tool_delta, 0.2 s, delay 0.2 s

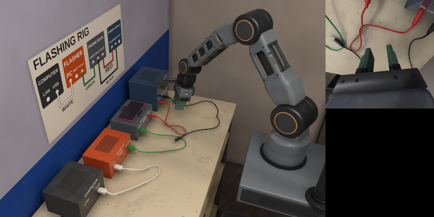R 71 780 1166, -22 98 2, -17 -6 98, 33. Base. Camera 871, 0 57 82, 100 0 0

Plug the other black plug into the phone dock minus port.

R506446508507491473497 B500500500
